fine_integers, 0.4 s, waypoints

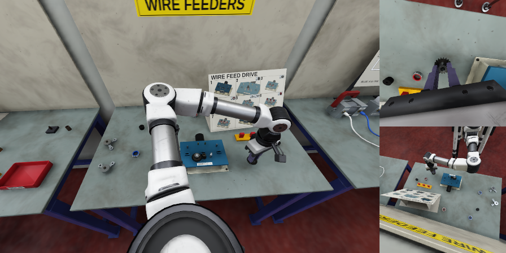R 550 -297 68, 0 0 -100, -36 93 0, 21. Base. Head -4 47. Camera 250 -6 600, 68 -5 -73, -7 -100 0
54967,-29721,6834,5695,-30887,-8,2095,0,0,0,-677,8145

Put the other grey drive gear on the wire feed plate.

56043,-19923,10952,16997,-26378,19,0,-4,-3,0,-674,8145
